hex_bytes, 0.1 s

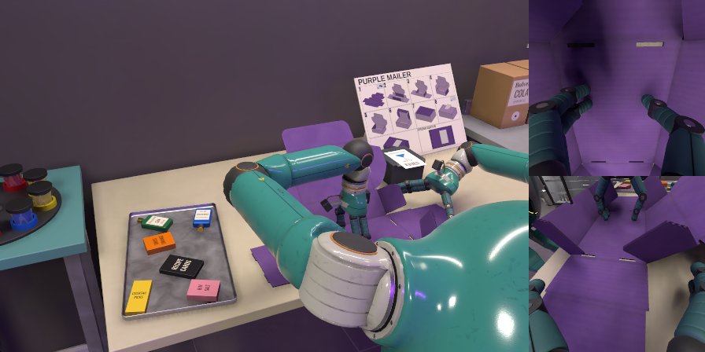R 403 682 1048, -73 49 -48, -55 0 83, 126, tips 0 -100 127, 12 98 131, -12 100 130. L 208 694 937, 0 100 -1, -30 1 95, 70, tips 0 44 145, 12 -44 146, -12 -42 146. Base. Camera 713, 0 48 88, 100 1 0

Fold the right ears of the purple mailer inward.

82F8188B7800800800000800800800800800800800800800800800800800800800697800800800800800800800800800800800800
